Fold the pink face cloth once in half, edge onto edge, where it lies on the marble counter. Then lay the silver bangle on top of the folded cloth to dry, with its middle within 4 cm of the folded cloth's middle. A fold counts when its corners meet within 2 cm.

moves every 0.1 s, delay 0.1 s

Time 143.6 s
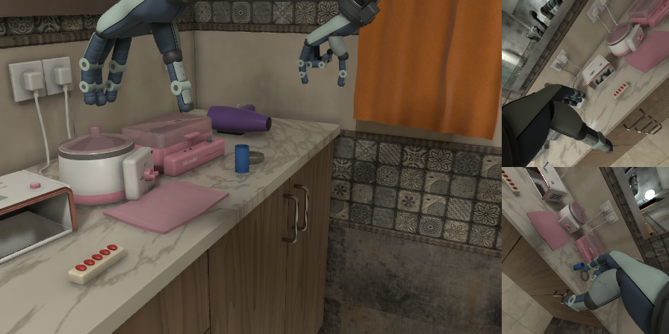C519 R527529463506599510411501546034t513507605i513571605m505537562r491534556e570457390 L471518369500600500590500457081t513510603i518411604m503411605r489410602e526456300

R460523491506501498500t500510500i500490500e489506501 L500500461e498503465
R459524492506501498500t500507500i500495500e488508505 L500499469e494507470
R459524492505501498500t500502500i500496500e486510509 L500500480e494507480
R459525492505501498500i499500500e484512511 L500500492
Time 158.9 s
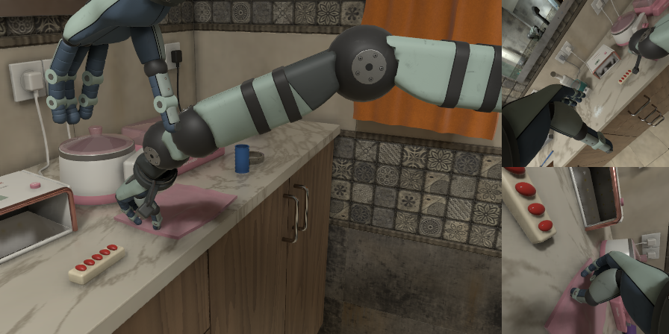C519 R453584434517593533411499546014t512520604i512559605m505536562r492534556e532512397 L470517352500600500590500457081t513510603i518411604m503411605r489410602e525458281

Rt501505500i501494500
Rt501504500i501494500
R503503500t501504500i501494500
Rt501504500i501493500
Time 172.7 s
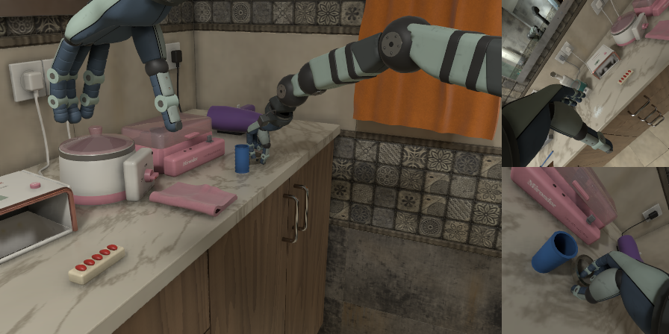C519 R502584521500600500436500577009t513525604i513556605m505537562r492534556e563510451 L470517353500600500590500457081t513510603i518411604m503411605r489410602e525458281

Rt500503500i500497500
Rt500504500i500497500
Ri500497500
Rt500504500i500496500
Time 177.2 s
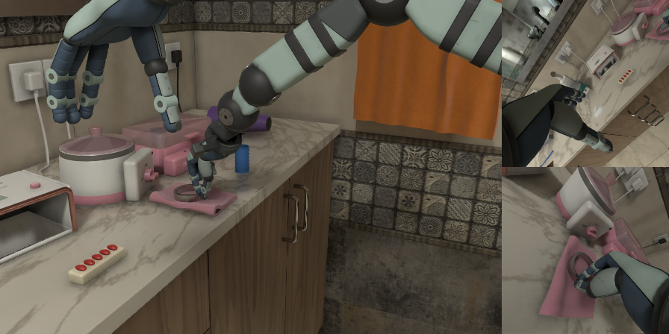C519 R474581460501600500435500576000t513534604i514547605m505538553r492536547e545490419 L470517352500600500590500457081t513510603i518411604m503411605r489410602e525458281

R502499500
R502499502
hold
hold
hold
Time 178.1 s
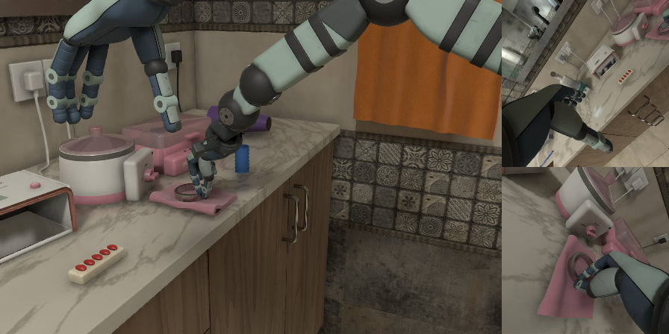C519 R475581460501600500435500576000t513533604i513548605m505538553r492536547e545490420 L470517352500600500590500457081t513510603i518411604m503411605r489410602e525458281

Rt501500499i500501499
Rt501499500i500501500
Rt500495500i499505500
Rt500489500i499509500m500501503r500499504
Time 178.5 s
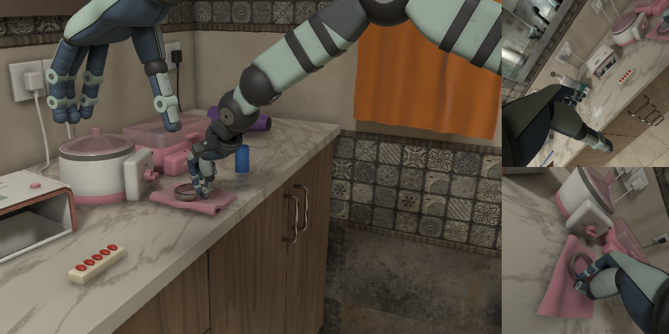C519 R475581460501600500435500576000t513532604i513550605m505538553r492536547e545490420 L470517352500600500590500457081t513510603i518411604m503411605r489410602e525458281

Ri499508500m500499505
Rt500493500i500504500m500497505r500500505
Ri500501501m500499505r500499505
Rm500501503
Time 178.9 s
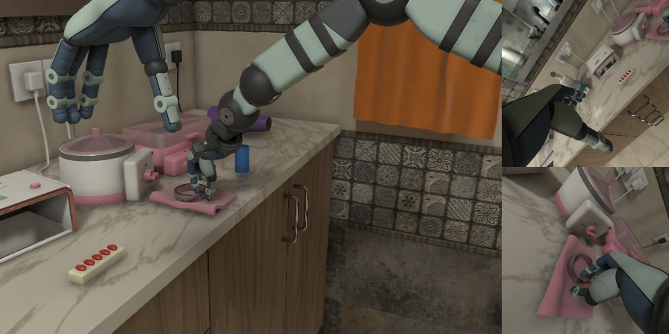C519 R475581460501600500435500576013t513521604i513558605m506536558r492535552e545490420 L470517352500600500590500457081t513510603i518411604m503411605r489410602e525458281

R502498499m500501503
R502495499r500500501
R501489500
R501483500m500500501
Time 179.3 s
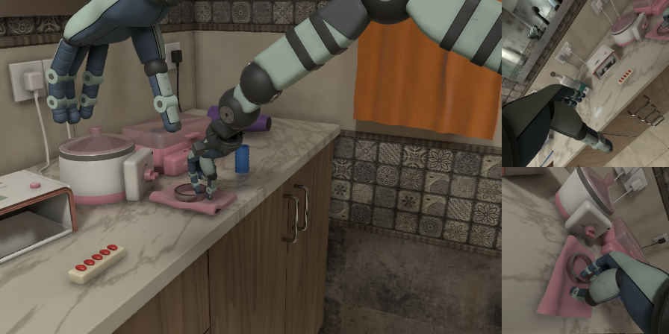C519 R475580460501600500435500576014t513521604i513558606m506537561r492534555e545490419 L470518352500600500590500457081t513510603i518411604m503411605r489410602e525458281

R503476501
R507467503
R515460508
R524458513
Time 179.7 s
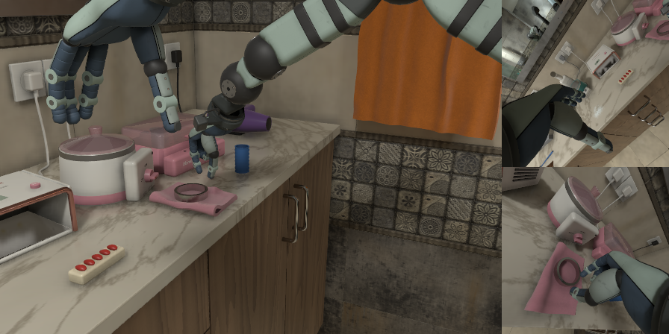C519 R476568461500600500435500576014t513521604i513558606m506537562r492534555e549483419 L470518352500600500590500457081t513510603i518411604m503411605r489410602e525458281

R527464515
R524475513
R516486509
R507494504
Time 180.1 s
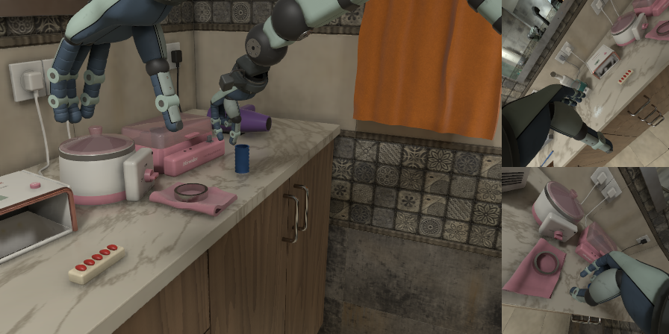C519 R487554467500600500435500576014t513521604i513558606m506537562r492534555e559472420 L470517352500600500590500457081t513510603i518411604m503411605r489410602e525458281

hold
hold
hold
hold
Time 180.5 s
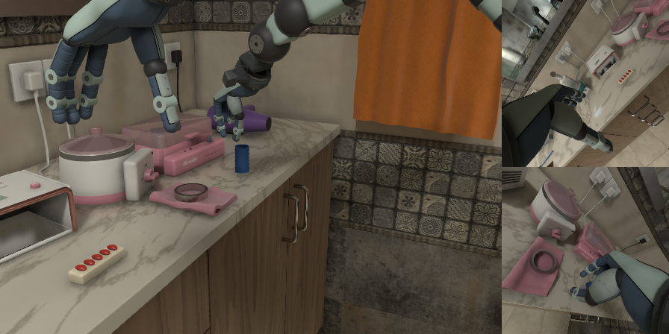C519 R487554468501600500435500576014t513521604i513558606m506537562r492534555e561471420 L470518352500600500590500457081t513510603i518411604m503411605r489410602e525458281

R501499499
hold
hold
hold
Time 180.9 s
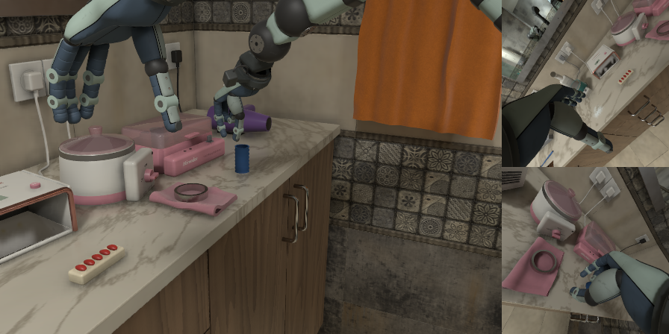C519 R487554468501600500435500576014t513521604i513558606m506537562r492534555e561471420 L470517352500600500590500457081t513510603i518411604m503411605r489410602e525458281

hold
hold
hold
hold
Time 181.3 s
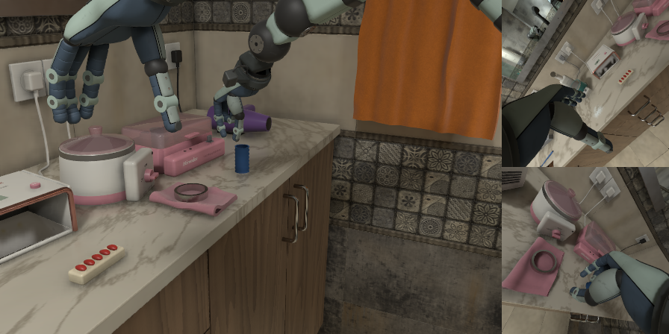C519 R487554468501600500435500576014t513521604i513558606m506537562r492534555e561471420 L470517352500600500590500457081t513510603i518411604m503411605r489410602e525458281

done
